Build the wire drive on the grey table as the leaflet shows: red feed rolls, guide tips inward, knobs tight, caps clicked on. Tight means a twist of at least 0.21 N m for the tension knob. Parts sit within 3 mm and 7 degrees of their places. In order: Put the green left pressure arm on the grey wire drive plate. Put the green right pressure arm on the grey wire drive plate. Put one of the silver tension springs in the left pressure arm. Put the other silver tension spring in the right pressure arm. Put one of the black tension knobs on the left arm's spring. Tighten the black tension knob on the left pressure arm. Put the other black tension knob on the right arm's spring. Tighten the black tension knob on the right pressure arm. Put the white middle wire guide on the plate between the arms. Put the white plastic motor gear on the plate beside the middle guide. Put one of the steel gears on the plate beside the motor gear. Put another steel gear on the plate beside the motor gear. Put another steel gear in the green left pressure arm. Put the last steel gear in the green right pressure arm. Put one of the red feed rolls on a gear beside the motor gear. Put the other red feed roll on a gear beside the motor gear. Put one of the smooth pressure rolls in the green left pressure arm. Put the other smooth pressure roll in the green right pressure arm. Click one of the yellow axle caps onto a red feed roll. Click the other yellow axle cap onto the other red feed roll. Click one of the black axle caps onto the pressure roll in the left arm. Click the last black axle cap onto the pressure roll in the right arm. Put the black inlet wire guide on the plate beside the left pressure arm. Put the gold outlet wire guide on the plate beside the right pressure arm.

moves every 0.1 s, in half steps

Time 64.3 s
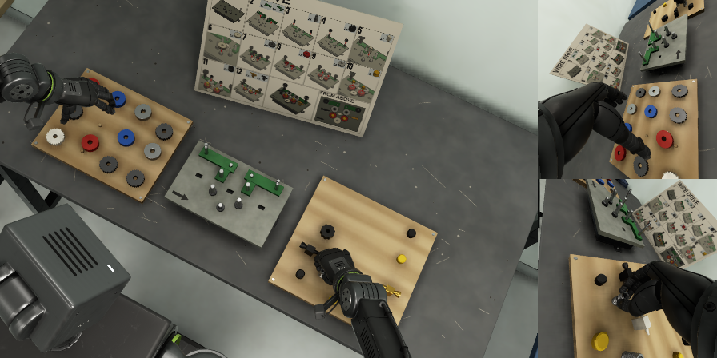C568 R557840329499600502469497595007t513529604i520550605m505549605r492534552l483533548e570754246 L430812404500600500405500470081t513510603i518411604m503410605r489410602l476412586e344752362

Rr500500498l500500498
Rt500508498i500496499m499495498r500500498l500500498
hold
R497488499m500496498r500501498l500501499
R497472499
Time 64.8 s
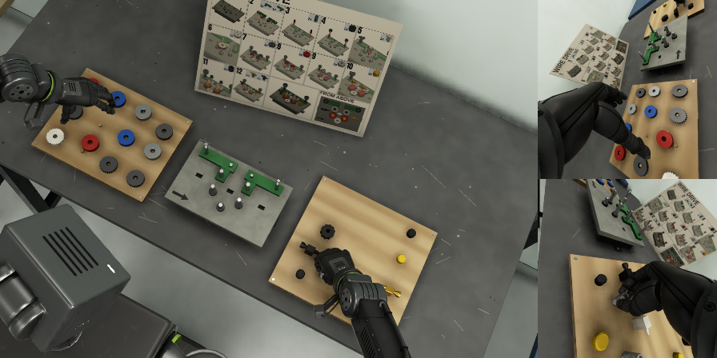C568 R557840329499600502469498595007t513529605i520549605m505548605r492534550l482533545e570754246 L430812404500600500405500470081t513510603i518411604m503410605r489410602l476412586e344752362

R496444501
R490416507
R479396519t499508497i499497499r499501499l500501499
R463390535t499509497m499495498
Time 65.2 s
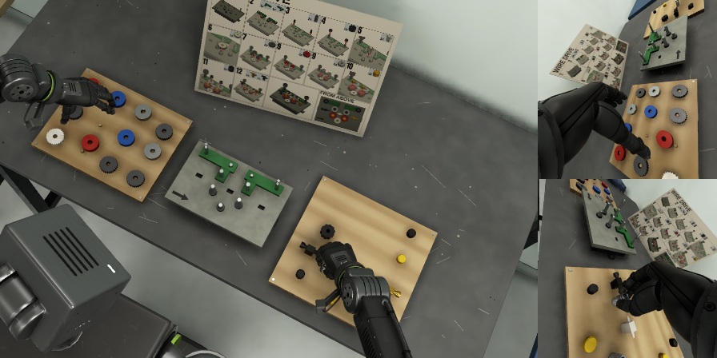C568 R555828331499600503470497595007t513529604i520549605m506548605r492535549l482534544e569752242 L430812404500600500405500470081t513510603i518411604m503410605r489410602l476412586e344752362

R447398552t499511497i499496499m499494498r500501499l500501499e510480531
R433414567t500511496i499495498r500501499e517478560
R422432579l500500499
R414448586t500509497i499496498
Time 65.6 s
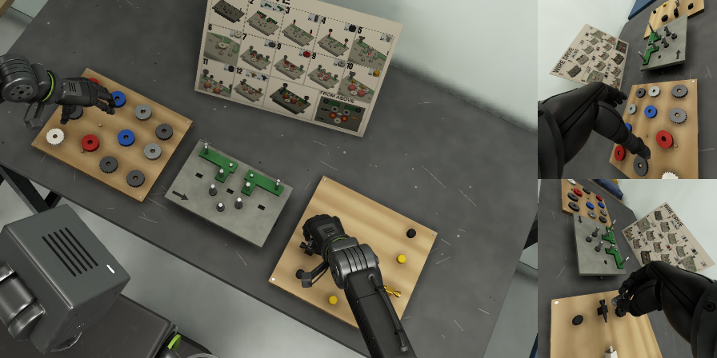C568 R546813341499600502470498595006t513529604i520548605m505548606r492536548l482535543e571748249 L430812404500600500405500470081t513510603i518411604m503410605r489410602l476412586e344752362

R406462588t500507498i499497499m500495497
R405472591
R403484591t500508498
R404490593t500510497e484498635
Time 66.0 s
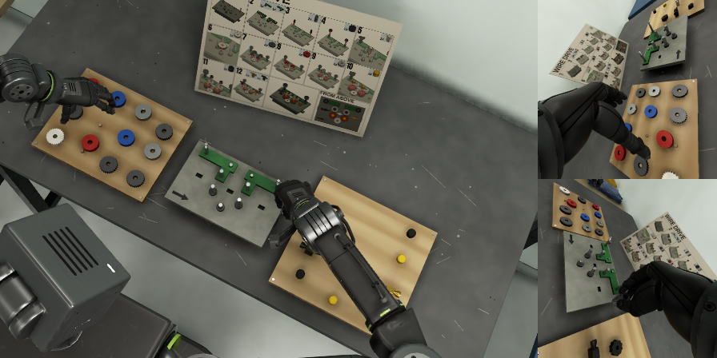C568 R531808356499600502469498595007t513529604i520549605m505548605r492536547l482535543e572747269 L430812404500600500405500470081t513510603i518411604m503410605r489410602l476412586e344752362

R402496594t500511497i499496499m500494498e476498636
R404498593i499495499e465500635
R404500593i499495498e456502632
R405502591
